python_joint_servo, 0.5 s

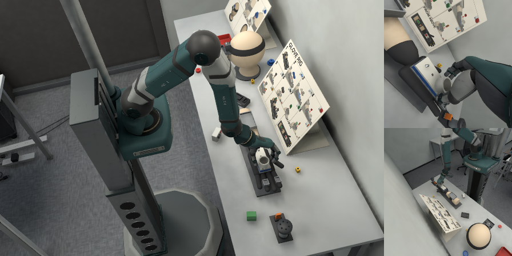R joints 18 42 135 -35 -29, 470 -138 133, 0 -31 -95, 100 9 -3, 52, tips 15 12 124, 24 79 125, 6 79 126. Torso joints 758. Base. Camera 208 -919 1383, 1 63 -78, 98 -18 -13
arm.servo_j([0.316, 0.725, 2.348, -0.610, -0.513])
arm.gripper.move(0.052)
arm.move_thumb(0.015, 0.012, 0.124)
arm.move_index(0.024, 0.079, 0.125)
arm.move_middle(0.006, 0.079, 0.126)
torso.move(0.758)
base.move(0.000, 0.000, 0.000)

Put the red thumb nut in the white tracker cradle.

arm.servo_j([0.308, 0.657, 2.379, -0.574, -0.514])
arm.gripper.move(0.053)
arm.move_thumb(0.015, 0.013, 0.124)
arm.move_index(0.024, 0.081, 0.125)
arm.move_middle(0.006, 0.081, 0.126)
